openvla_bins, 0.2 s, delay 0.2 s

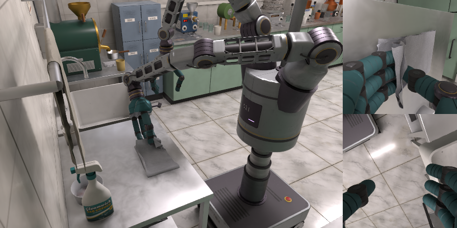R -28 -170 1592, 1 85 52, -100 1 0, 106, tips 0 -68 232, 37 66 235, 0 66 234, -37 65 235. L -114 139 1286, 29 94 -16, 30 -25 -92, 0, tips 0 13 231, 37 -9 234, 0 -14 236, -37 -10 234. Camera 1695, 0 -86 -52

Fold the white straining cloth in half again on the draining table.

128 128 128 128 128 128 135 128 128 128 128 128 128 128 128 128 128 128 128 128 128 128 129 128 128 28 128 133 128 128 125 128 128 124 128 128 124 128
